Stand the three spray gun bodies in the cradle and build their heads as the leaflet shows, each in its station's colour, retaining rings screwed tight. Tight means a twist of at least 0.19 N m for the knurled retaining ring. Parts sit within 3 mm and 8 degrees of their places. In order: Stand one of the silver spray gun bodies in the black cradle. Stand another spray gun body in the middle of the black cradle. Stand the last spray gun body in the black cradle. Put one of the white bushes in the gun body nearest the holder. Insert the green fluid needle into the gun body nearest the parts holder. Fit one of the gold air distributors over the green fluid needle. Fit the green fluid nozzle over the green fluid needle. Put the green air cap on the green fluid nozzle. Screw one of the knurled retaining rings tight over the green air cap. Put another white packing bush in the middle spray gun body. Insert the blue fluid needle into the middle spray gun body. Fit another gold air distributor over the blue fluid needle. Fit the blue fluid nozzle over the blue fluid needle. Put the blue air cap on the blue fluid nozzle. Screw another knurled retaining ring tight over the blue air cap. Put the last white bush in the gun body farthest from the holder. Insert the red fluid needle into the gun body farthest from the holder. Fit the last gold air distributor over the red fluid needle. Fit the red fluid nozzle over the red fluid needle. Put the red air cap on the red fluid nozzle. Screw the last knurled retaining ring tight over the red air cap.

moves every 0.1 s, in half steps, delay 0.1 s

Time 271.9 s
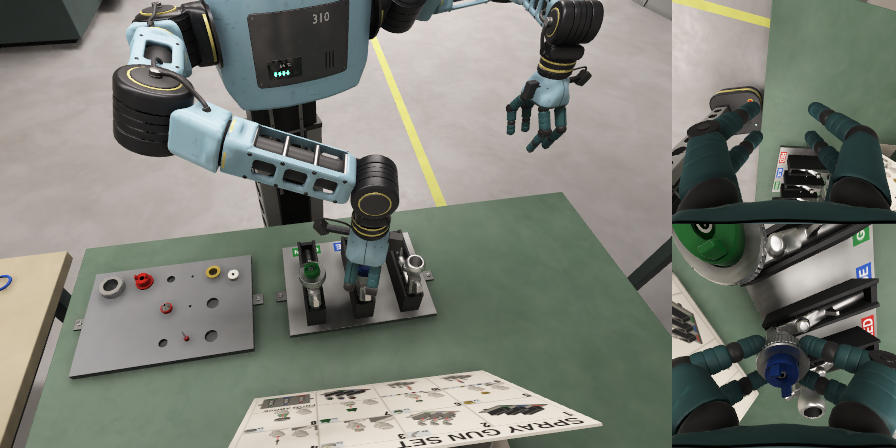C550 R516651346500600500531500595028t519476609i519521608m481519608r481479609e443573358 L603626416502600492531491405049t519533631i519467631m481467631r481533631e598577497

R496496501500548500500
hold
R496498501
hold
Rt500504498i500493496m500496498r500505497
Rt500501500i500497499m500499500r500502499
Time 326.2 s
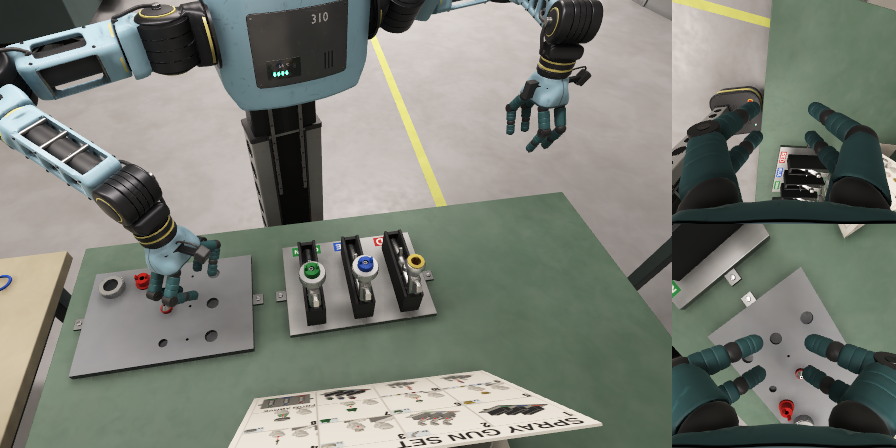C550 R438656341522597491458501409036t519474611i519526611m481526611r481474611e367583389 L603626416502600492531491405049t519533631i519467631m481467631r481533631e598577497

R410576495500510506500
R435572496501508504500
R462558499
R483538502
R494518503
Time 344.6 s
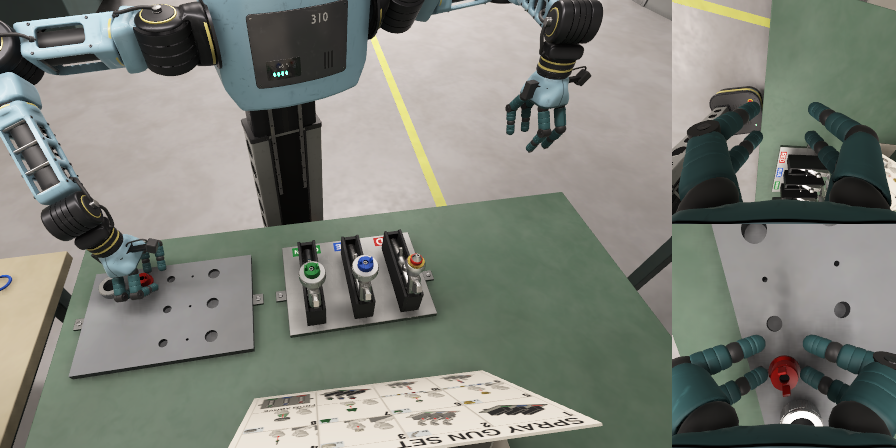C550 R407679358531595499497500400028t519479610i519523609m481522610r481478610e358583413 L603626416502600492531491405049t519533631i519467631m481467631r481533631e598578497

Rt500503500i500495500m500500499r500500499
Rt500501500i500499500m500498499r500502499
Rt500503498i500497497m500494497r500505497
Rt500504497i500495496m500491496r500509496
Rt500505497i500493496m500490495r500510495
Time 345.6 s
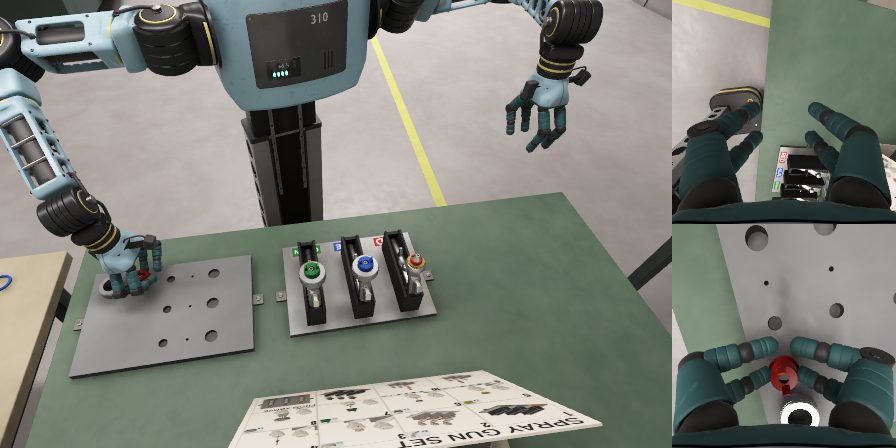C550 R407674358531595499497500400012t519486607i519514607m481519610r481480610e358583415 L603626416502600492531491405049t519533631i519467631m481467631r481533631e598578497

R575418497m500494498r500506498
R604428496m500493497r500506497
R618436494m500493497r500507497
R624440494m500492496r500508496
R626442494
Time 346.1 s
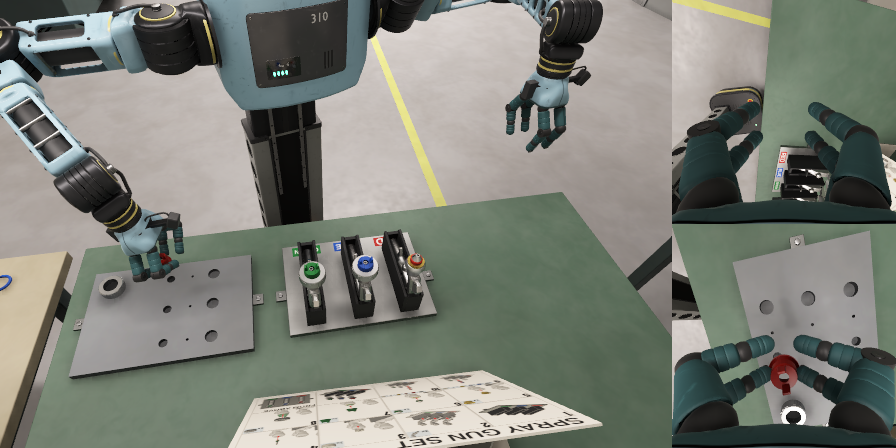C550 R426658357530595499497500400016t519484609i519516609m481519611r481481611e359583412 L603626416502600492531491405049t519533631i519467631m481467631r481533631e598578497

R625442496m500491495r500509495
R625440496
R622440496m500490494r500510494
R624442494
R624446494m500489493r500511494e578482393 Le499500499
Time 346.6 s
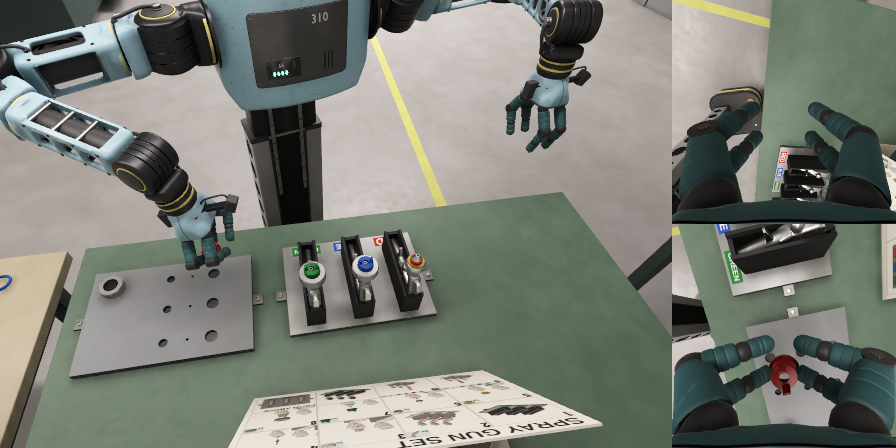C550 R453645355530595499497500400016t519484609i519516609m481519611r481481611e366583390 L603626416502600492531491405049t519533631i519467631m481467631r481533631e598578497

R626452494r500511493
R629458495m500488492
R632466495r500512492
R632476495m500487491
R635484495r500513491e623484436
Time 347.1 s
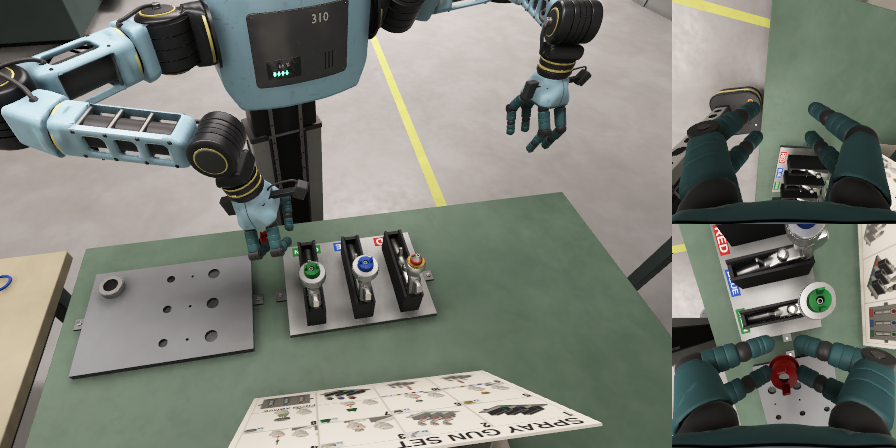C550 R482636353530595500497501400016t519484609i519516609m481519611r481481611e387579367 L603626416502600492531491405049t519533631i519467631m481467631r481533631e598577497

R635492495m500486490e630486448
R635496495r500514490e628490461
R634498493m500485490e633498472
R634500493m500485489r500515489e633502483
R634500491m500484489e635506495
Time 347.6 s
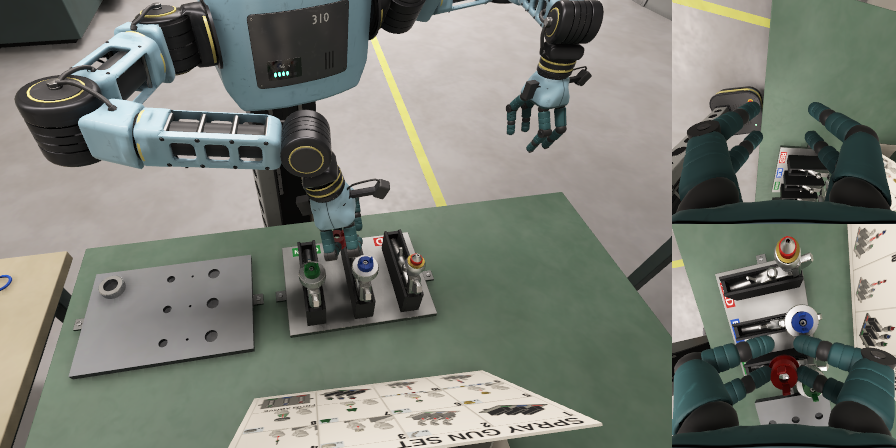C550 R512635352530596500497501400016t519484609i519516609m481519611r481481611e416576356 L603626416502600492531491405049t519533631i519467631m481467631r481533631e598578497

R634500491m500484488e633504508
R627504492r500516488
R617512492m500483487
R590522492r500517487
R553530496m500482486
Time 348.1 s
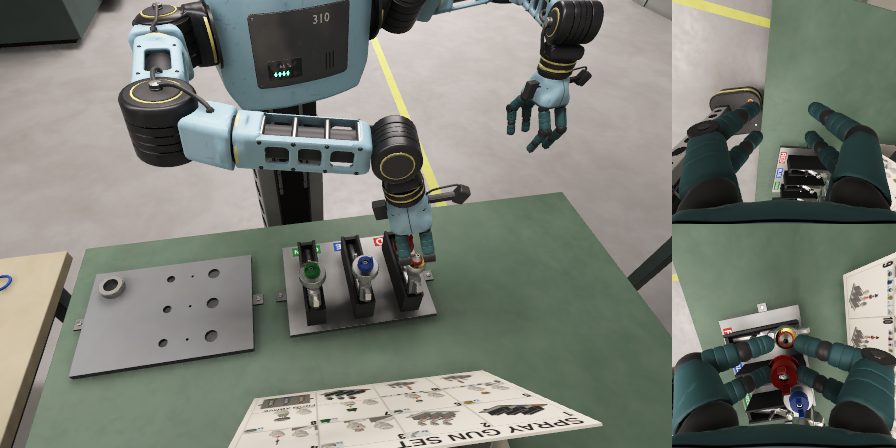C550 R540636351529596500497501400016t519484609i519516609m481519611r481481611e445577358 L603626416502600492531491405049t519533631i519467631m481467631r481533631e598578497

R520528495r500518486
R502518496m500482485
Rm500481485r500518485
Rm500481484r500519485
Rr500519484
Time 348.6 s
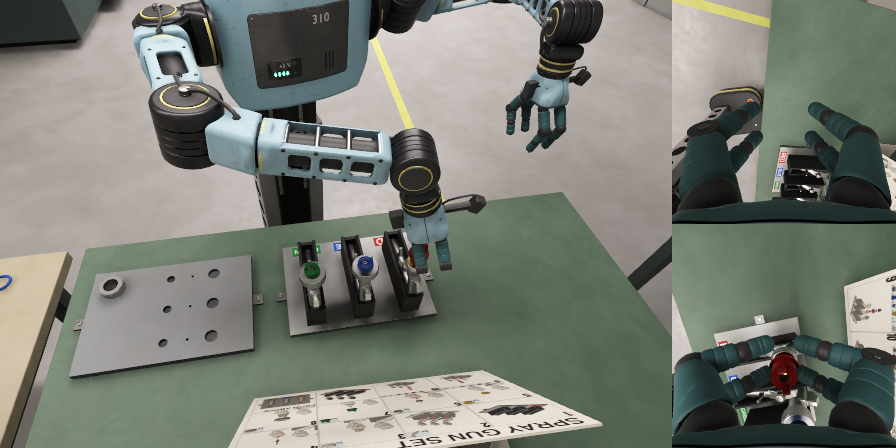C550 R545640350531595499497500400016t519484609i519516609m481519611r481481611e452580360 L603626416502600492531491405049t519533631i519467631m481467631r481533631e598578497

Rm500480483
Rr500520483
Rm500480482
Rm500479482r500520482
Rm500479481r500521482
Rr500521481
Rm500478480
Rr500522480
Rm500478479
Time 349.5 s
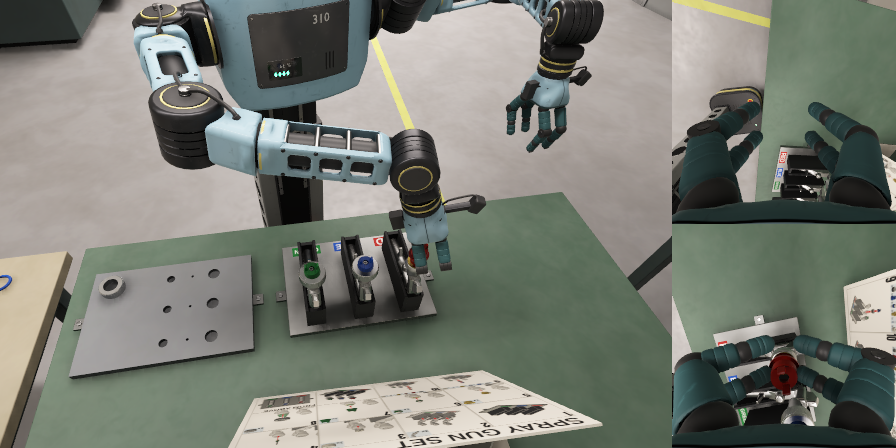C550 R545640350531595499497500400016t519484609i519516609m481519611r481481611e452580360 L603626416502600492531491405049t519533631i519467631m481467631r481533631e598578497

R494498503r500522479
Rm500477478
Rr500523478
hold
Rm500476478
Rr500524478
R497500500m500476477
R497506500500504503500r500524477
R497512500500506503500m500475477r500525477
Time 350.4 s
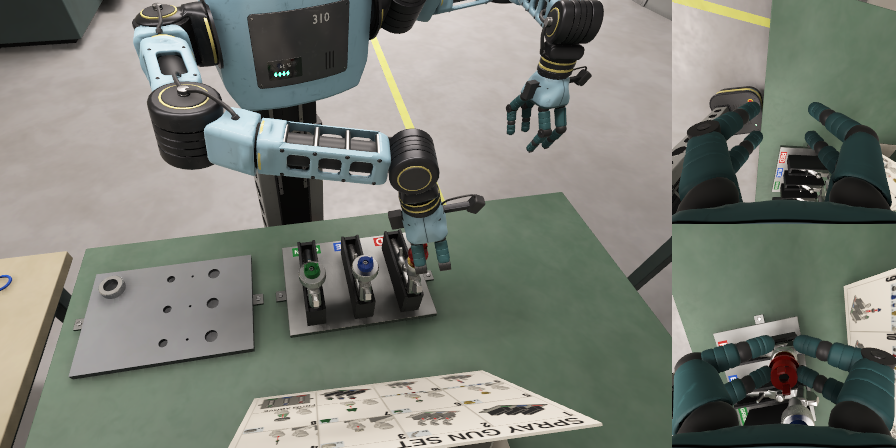C550 R545640350531595499497500400016t519484609i519516609m481519611r481481611e452580360 L603626416502600492531491405049t519533631i519467631m481467631r481533631e598578497

R499516501500506503500
R499518501
R497518503m500475476
R496516501
R496510501
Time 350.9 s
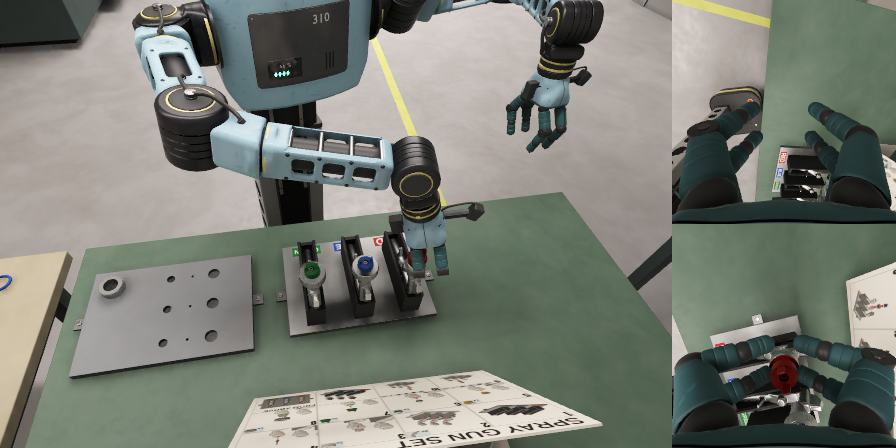C550 R545644350529596498494500400016t519484609i519516609m481519611r481481611e453582360 L603626416502600492531491405049t519533631i519467631m481467631r481533631e598578497

hold
hold
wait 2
Rt500490501i500509501m500481481r500519481
Rt500488503i500512503m500483485r500517485
Rm500485486r500515486
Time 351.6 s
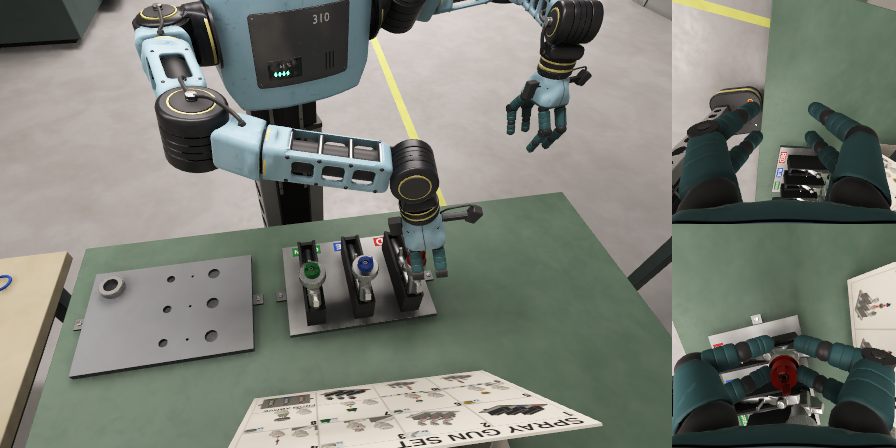C550 R545645350529596498494500400019t519482609i519517609m481519611r481481610e453582360 L603626416502600492531491405049t519533631i519467631m481467631r481533631e598578497

Rt500495502m500486488r500514488
Rm500487490r500513490
Rm500488491r500512491
Rm500490492r500510492
Rm500491493r500509493
Rm500492494r500508495
Rm500494496r500506496
Rm500495497r500505497
Rm500496498r500503499
Rm500498499r500502500
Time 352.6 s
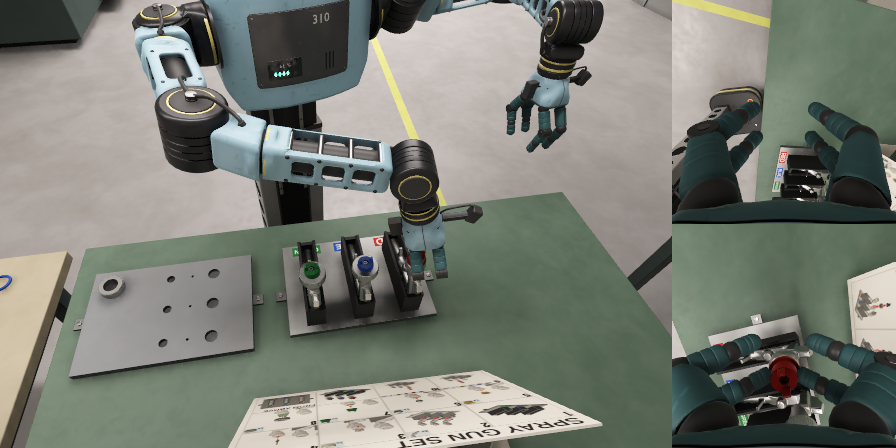C550 R545645350529596498494500400040t519472612i519528612m481520608r481481608e453582360 L603626416502600492531491405049t519533631i519467631m481467631r481533631e598578497

Rm500499500r500500501
Rm500501501r500499501
Rm500503502r500498501
Rm500504502r500497501
Rm500505502r500496502
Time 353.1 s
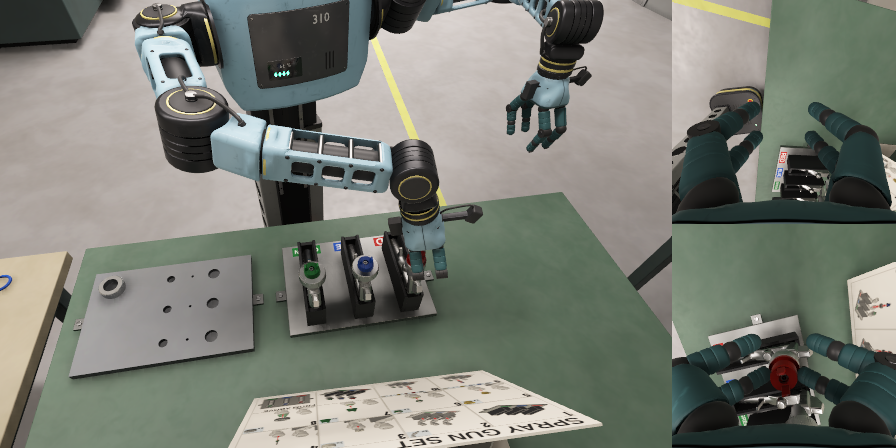C550 R545645350529596498494500400040t519472612i519528612m481521609r481479610e453582360 L603626416502600492531491405049t519533631i519467631m481467631r481533631e598578497

Rm500505502r500494502
Rm500505502
Rm500503501
hold
R497494500
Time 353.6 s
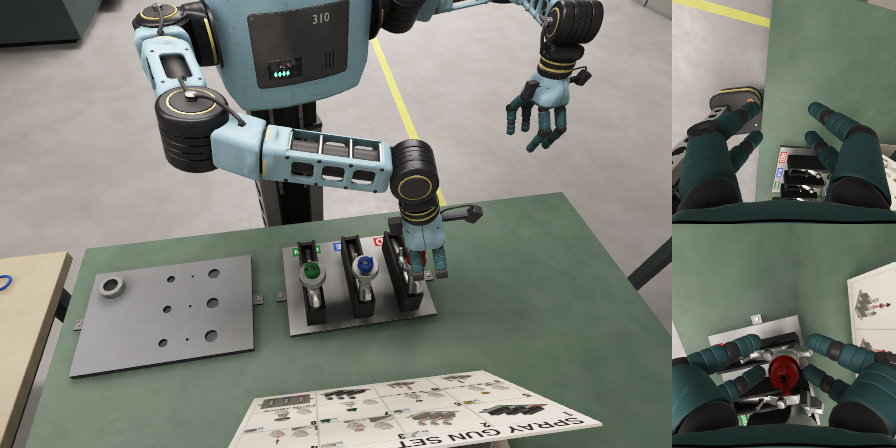C550 R545645350529596498494500400040t519472612i519528612m481527612r481473612e453582360 L603626416502600492531491405049t519533631i519467631m481467631r481533631e598578497

R497484500
R491466502
R476444503500504500500
R449438503500508503500
R413454502501516504500
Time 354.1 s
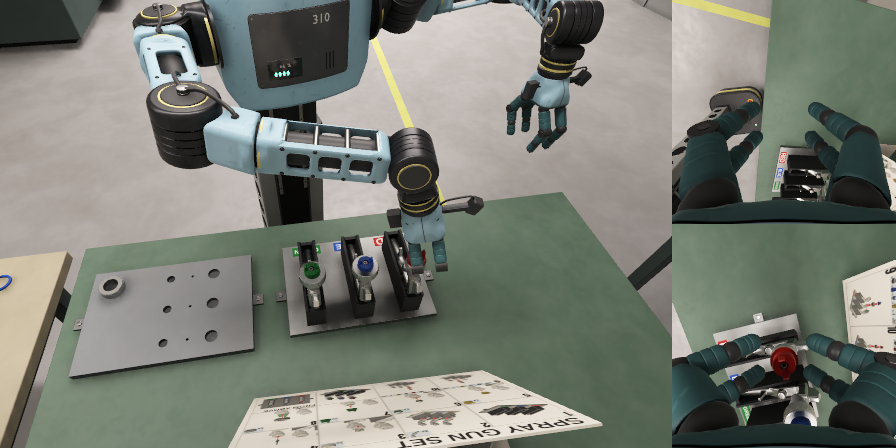C550 R543639350529596498493500400040t519472612i519528612m481528612r481472612e451580360 L603626416502600492531491405049t519533631i519467631m481467631r481533631e598578497

R384476505503520506500
R367494504504524507500
R362500505505524509500
R362500505505526509500
R364500506504524510500
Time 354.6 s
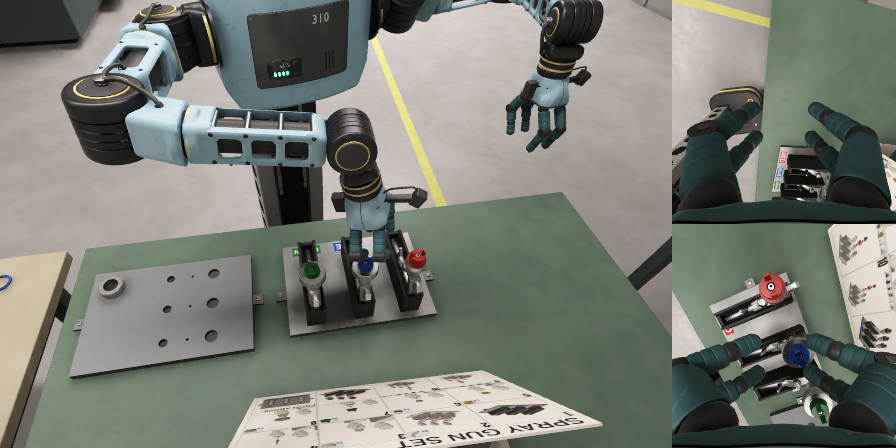C550 R518635350525597495477501403040t519472612i519528612m481528612r481472612e430575355 L603626416502600492531491405049t519533631i519467631m481467631r481533631e598578497

R364500506504526510500e384490515
R362500505504524510500e387492523
R362502505504526510500e386494532
R362504505505524509500
R362510505505526509500
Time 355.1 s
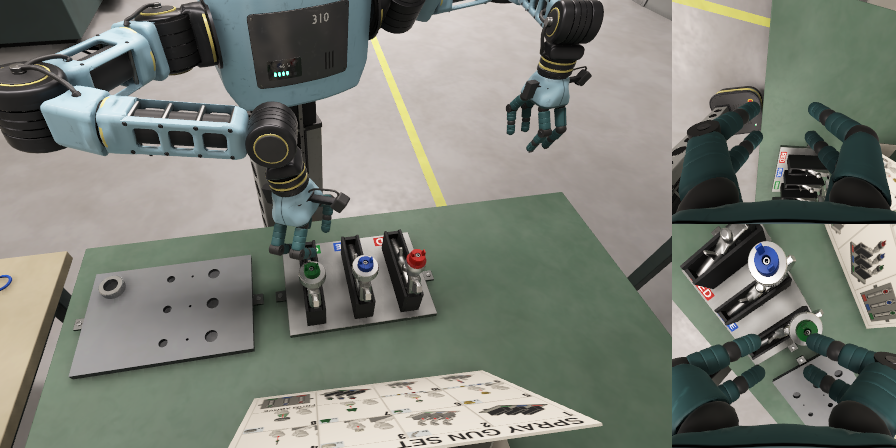C550 R489635351519598492459500409040t519472612i519528612m481528612r481472612e405573359 L603626416502600492531491405049t519533631i519467631m481467631r481533631e598578497

R362516505505526509500
R365522505505526509500
R366530507505526509500
R369536507505524509500
R371542505505524509500
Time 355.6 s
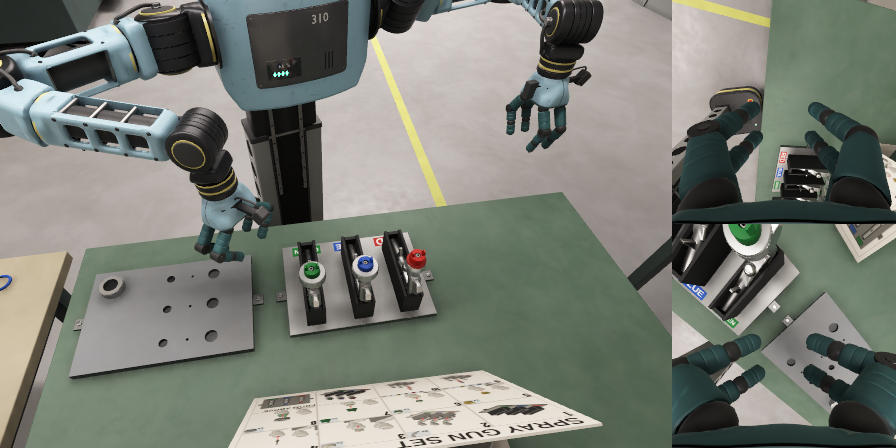C550 R460639352513599492443501418040t519472612i519528612m481528612r481472612e381577373 L603626416502600492531491405049t519533631i519467631m481467631r481533631e598578497

R371546505507524507500
R371548505505526506500
R371550505505526506500
R372550507505526506500
R372550507507526507500e466514592
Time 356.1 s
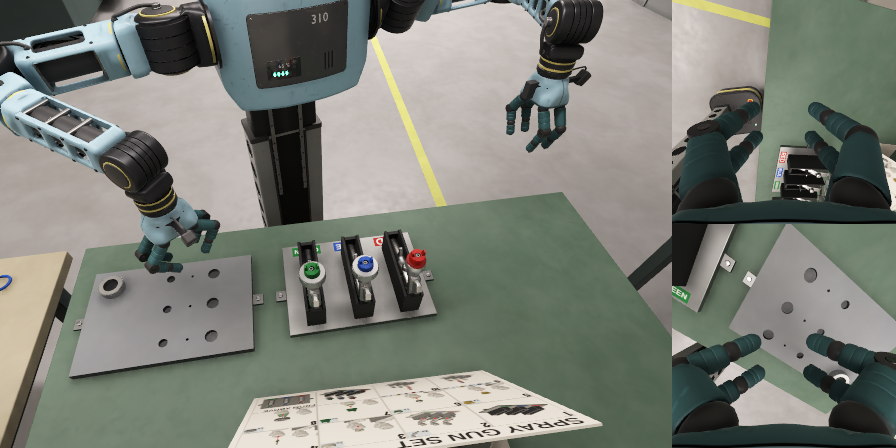C550 R432649352508599494429502430040t519472612i519528612m481528612r481472612e365583394 L603626416502600492531491405049t519533631i519467631m481467631r481533631e598578497

R372548507507526507500e472516589
R372548504504524507500
R372548507504524507500
R372550507505524506500
R379552506505524506500
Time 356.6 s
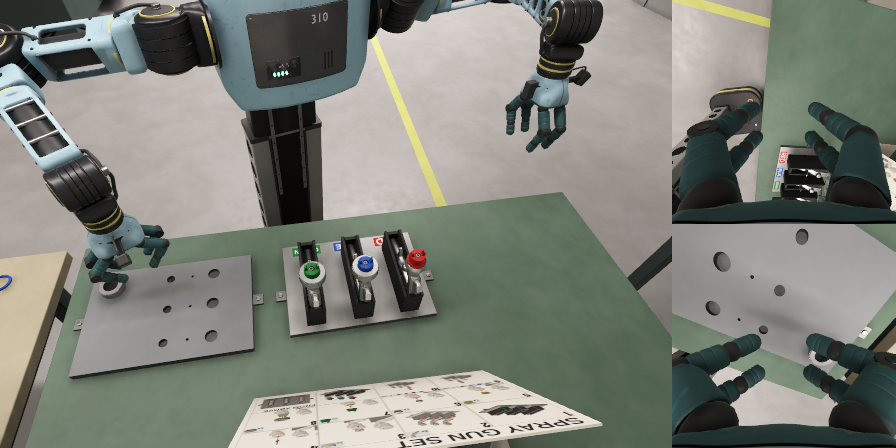C550 R405660353504600497417502444040t519472612i519528612m481528612r481472612e359586413 L603626416502600492531491405049t519533631i519467631m481467631r481533631e598578497

R395562505505520506500e497502527
R419564502503516506500
R452558503
R477540502
R493522504
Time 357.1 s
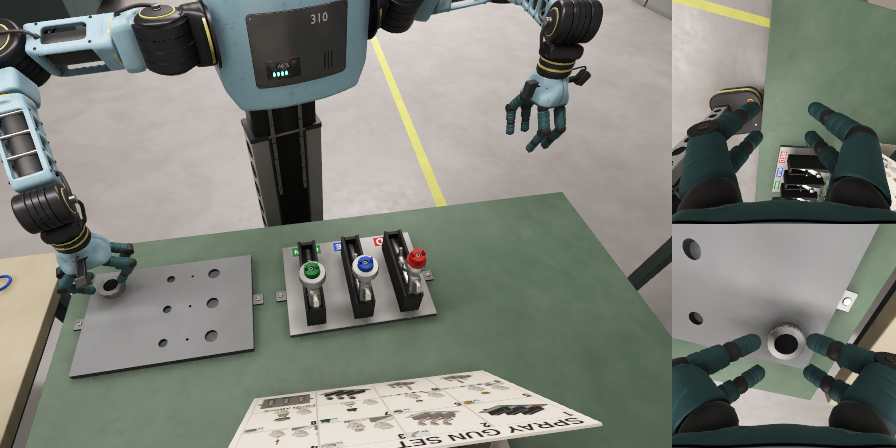C550 R387673354501600500411501455040t519472612i519528612m481528612r481472612e358586418 L603626416502600492531491405049t519533631i519467631m481467631r481533631e598578497

R497508503
hold
hold
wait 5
R503500503
hold
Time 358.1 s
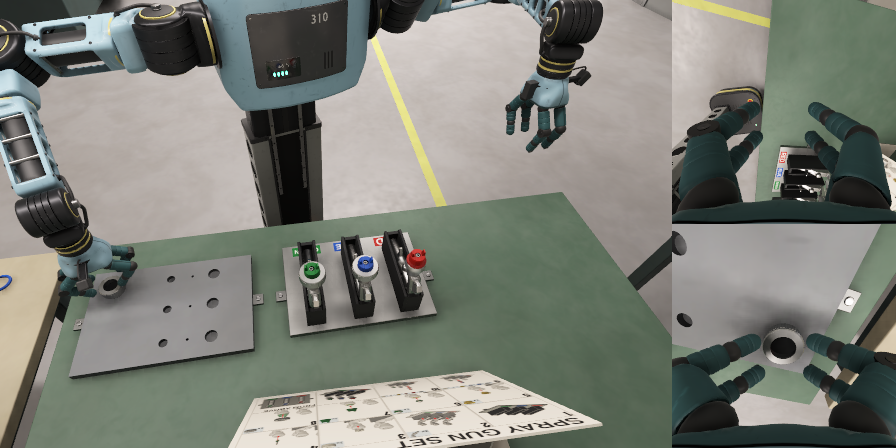C550 R386674354500600500411500455040t519472612i519528612m481528612r481472612e358586417 L603626416502600492531491405049t519533631i519467631m481467631r481533631e598578497

hold
hold
R499504501
R499512501
R499522501
R499530501
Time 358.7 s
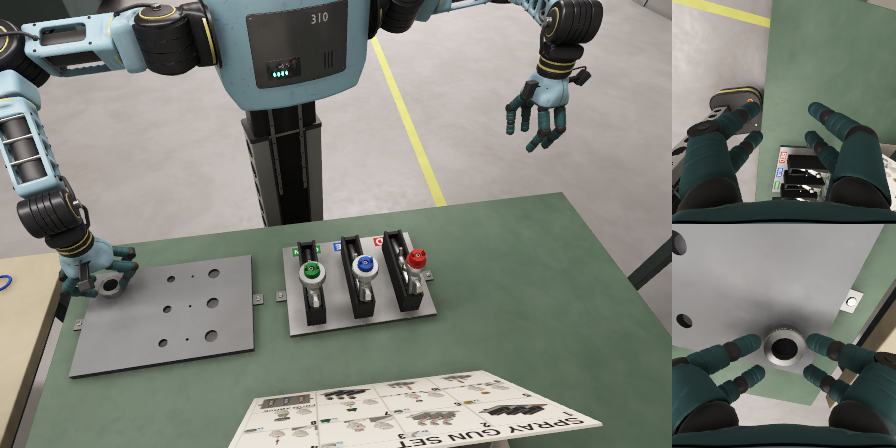C550 R386675354500600500411500455040t519472612i519528612m481528612r481472612e358586416 L603626416502600492531491405049t519533631i519467631m481467631r481533631e598578497

R500528503
R500522503
R500512503
hold
hold
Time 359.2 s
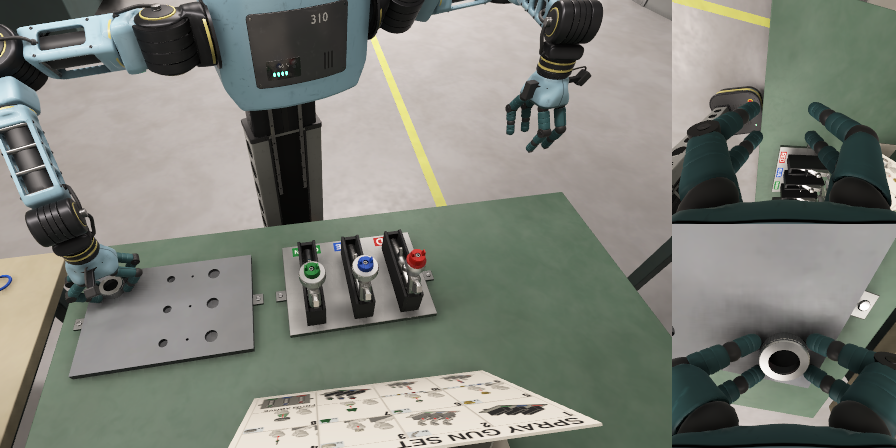C550 R386681354500600500411500455040t519472612i519528612m481528612r481472612e359586413 L603626416502600492531491405049t519533631i519467631m481467631r481533631e598578497

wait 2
Rt500508497i500492497m500492497r500508497
Ri500489495m500489495r500511495
Rt500513492i500480488m500480488r500520488
Rt500515489i500477482m500477482r500523482
R500492503t500512492i500481487m500482487r500519486
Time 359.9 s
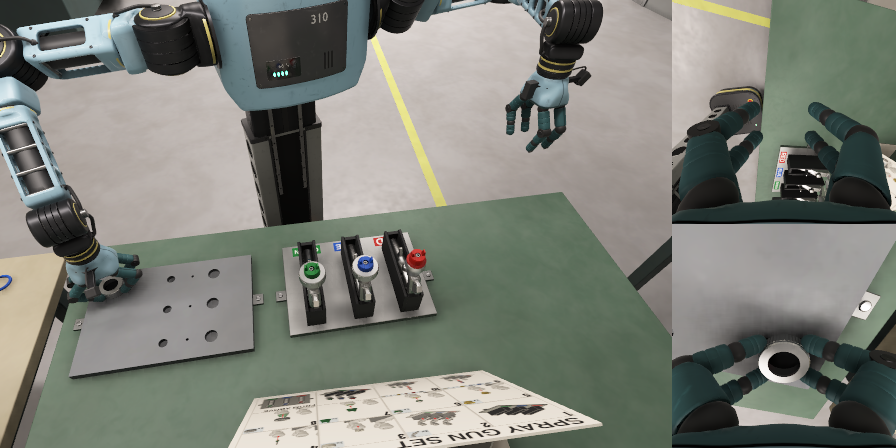C550 R386681354500600500411500455028t519478610i519522610m481522610r481478610e359586413 L603626416502600492531491405049t519533631i519467631m481467631r481533631e598578497

R500478503t500509495i500484490m500485490r500516490
R507456502500498500500t500507496i500486491m500486491r500514491e497502521
R517428501500494500500i500487492m500487492r500513492e497504530
R543416500500480500500i500487493m500488493e499502514
R579420499500464500500t500507497i500488493e502500487
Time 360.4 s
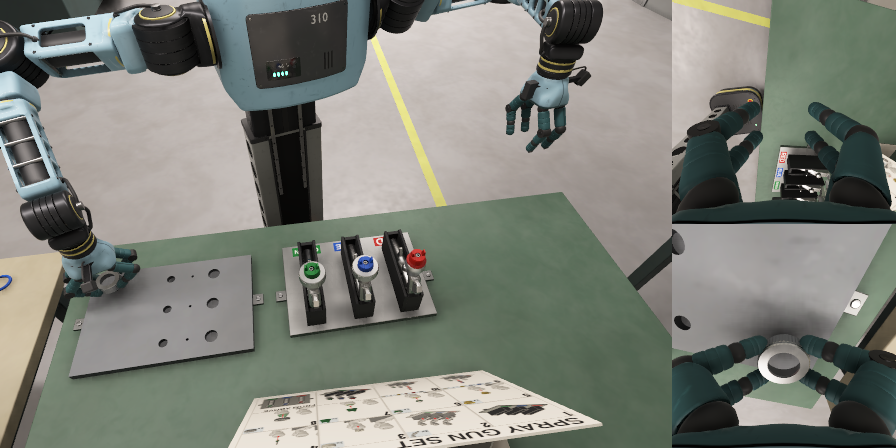C550 R388674354500600500411500454027t519479609i519521609m481521609r481479609e358586416 L603626416502600492531491405049t519533631i519467631m481467631r481533631e598578496

R609434499501450501500e505496455 L500500503
R623442497500444500500e512496433
R626444497501442499500e517496420
R629446497501442499500r500513493
R630446499501442499500
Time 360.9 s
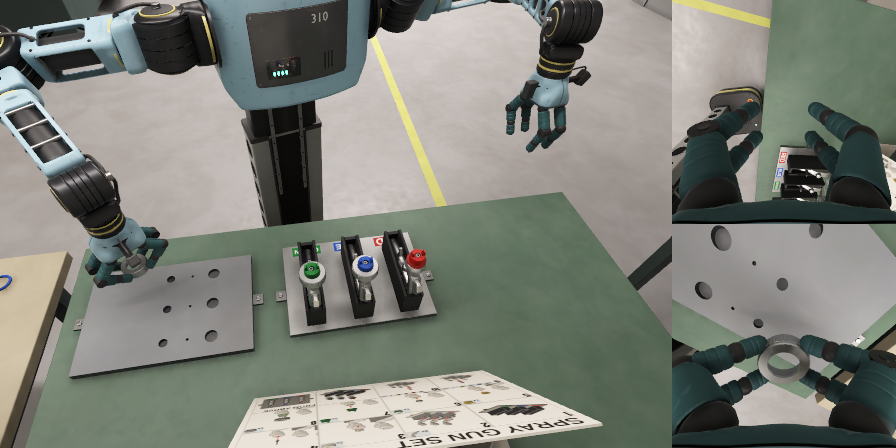C550 R409659353500600500432500427027t519478609i519521609m481521609r481479609e359585408 L603626416502600492531491405049t519533631i519467631m481467631r481533631e598578497

R629446500500440500500r500512493
R629446500501440499500
R628446499501440499500
R629446497500442497500e577470397
R629446497500442497500
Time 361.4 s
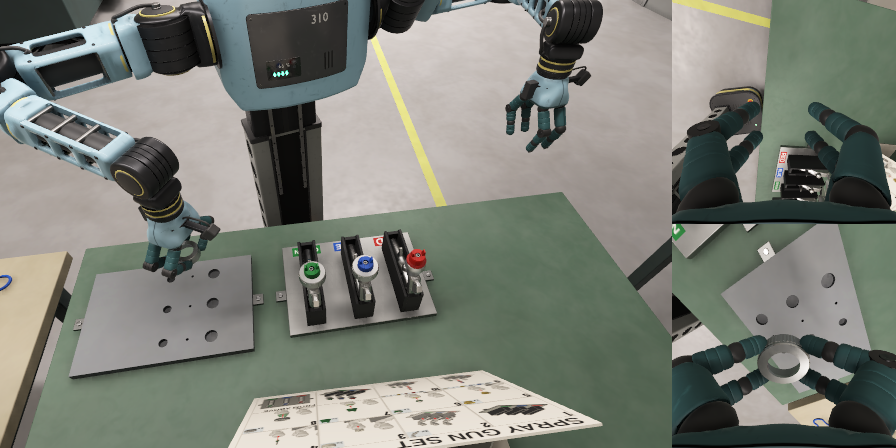C550 R437648353499600500470500405027t519478609i519521609m481521609r481478609e369582385 L603626416502600492531491405049t519533631i519467631m481467631r481533631e598578497

R630448499500442497500
R630454499501440499500
R633460499500440497500
R636468499500440497500e627472435
R638476498500440497500
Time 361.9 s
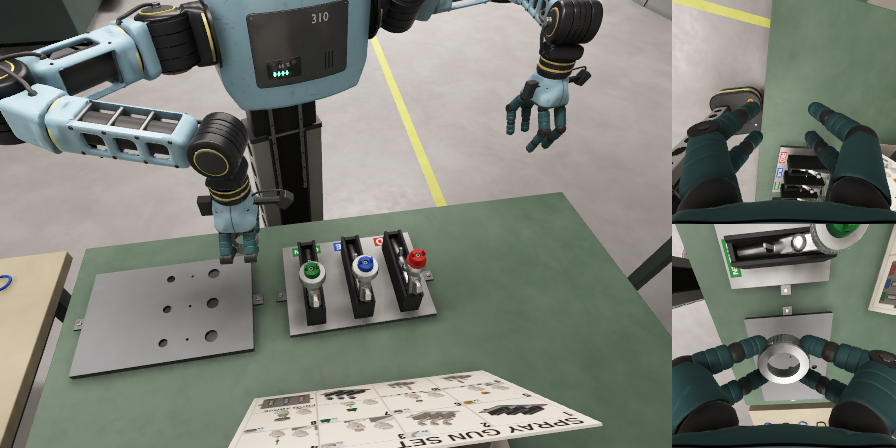C550 R466637352499600501514501401027t519478609i519521609m481521609r481478609e391575365 L603626416502600492531491405049t519533631i519467631m481467631r481533631e598577497

R638484498499440499500
R638492498500442497500
R638496498499442496500
R638498498499442496500
R638500498499442496500
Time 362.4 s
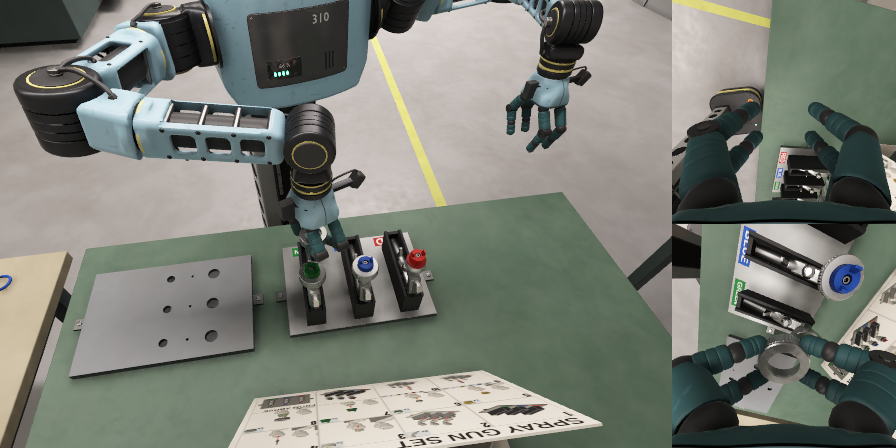C550 R496634351498600501555502417027t519478609i519521609m481521609r481478609e420573356 L603626416502600492531491405049t519533631i519467631m481467631r481533631e598577497

R638500498499442496500
R638500498497442497500
R632504498497444497500
R622512496497446497500
R594522497499458496500
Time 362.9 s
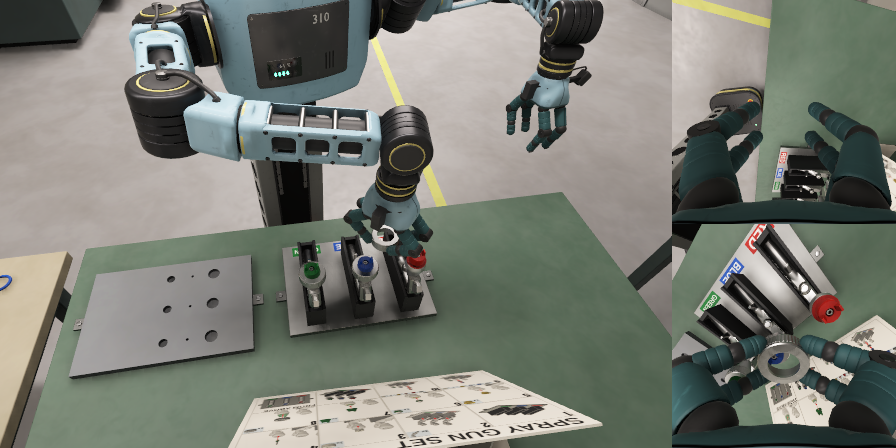C550 R526634351498600501586502448027t519478609i519521609m481521609r481478609e451575360 L603626416502600492531491405049t519533631i519467631m481467631r481533631e598577497

R557530498497474497500
R523528498497488497500
hold
R497506497
hold
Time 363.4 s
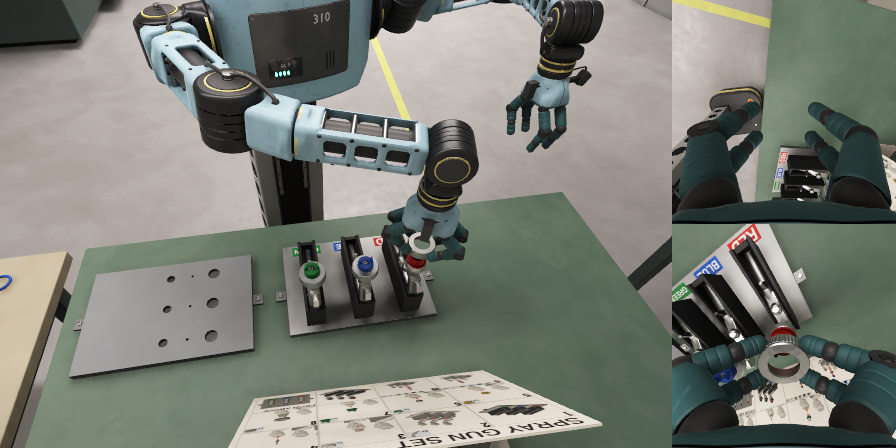C550 R539639350499600501594501466027t519478609i519521609m481521609r481478609e465579367 L603626416502600492531491405049t519533631i519467631m481467631r481533631e598577497

R499500501
hold
hold
hold
Rt500506497i500489494m500489494
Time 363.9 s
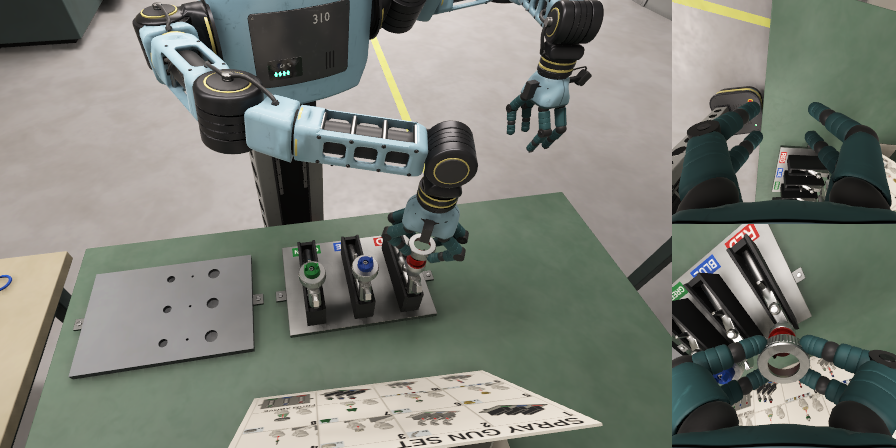C550 R540640350500600500594500466027t519478609i519521609m481521609r481478609e465579367 L603626416502600492531491405049t519533631i519467631m481467631r481533631e598577497

hold
hold
hold
R496498501
hold
R493498501
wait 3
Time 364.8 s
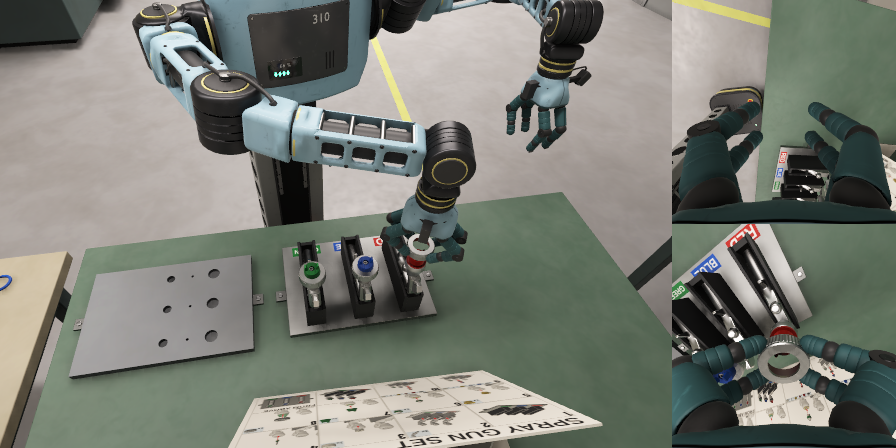C550 R539640350500600500594500466027t519478609i519521609m481521609r481478609e464579366 L603626416502600492531491405049t519533631i519467631m481467631r481533631e598577497

R496506501
R496516501
R494530503
R497538503
R497536503
R496528501
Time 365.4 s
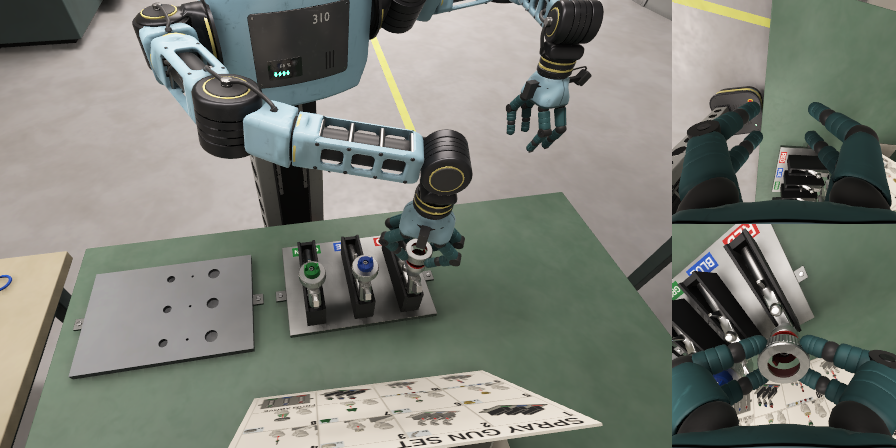C550 R539644350500600500594500466027t519478609i519521609m481521609r481478609e464581366 L603626416502600492531491405049t519533631i519467631m481467631r481533631e598577497

R496520501
R496516501499508499500
R496510501499544499500
R497504503500584500500
R497500503500614500500
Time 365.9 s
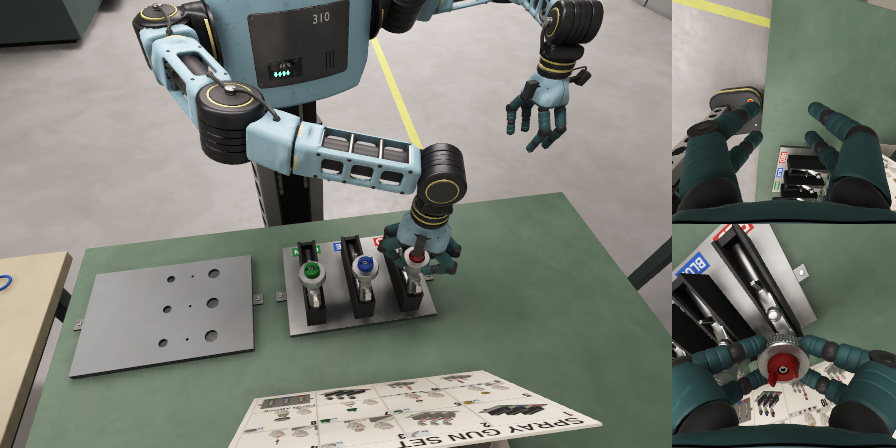C550 R539649350500600500591500459027t519478609i519521609m481521609r481478609e464584366 L603626416502600492531491405049t519533631i519467631m481467631r481533631e598577497

R497500503500626500500
R496500501500630500500
R496500501500630500500e503492503
R496500501500628500500
R496498501499628499500
